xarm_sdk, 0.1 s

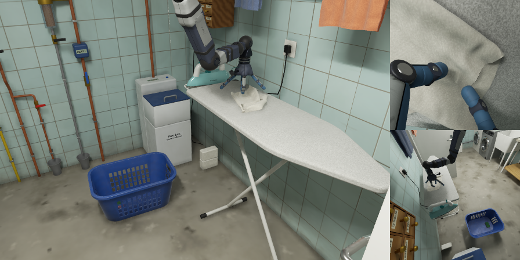R 416 54 916, 0 0 -100, 67 75 0, 28, tips 0 -22 146, 115 0 129, 0 22 146, -114 0 130. Base. Camera -684 -971 1466, 53 71 -47, 79 -61 -2
arm.set_servo_cartesian([415.7, 53.7, 916.4, -180.0, -0.2, 138.2])
arm.set_gripper_position(161)
arm.move_thumb(0.0, -22.3, 146.3)
arm.move_index(114.7, -0.4, 128.9)
arm.move_middle(0.2, 22.1, 146.5)
arm.move_ring(-113.8, 0.0, 130.0)
base.move(0.0, 0.0, 0.0)

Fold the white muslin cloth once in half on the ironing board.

arm.set_servo_cartesian([415.7, 53.7, 903.4, -180.1, -0.3, 137.5])
arm.set_gripper_position(163)
arm.move_thumb(0.0, -22.4, 146.2)
arm.move_index(115.0, -0.4, 128.7)
arm.move_middle(0.2, 22.2, 146.4)
arm.move_ring(-115.0, 0.0, 129.2)
base.move(0.0, -0.1, 0.0)
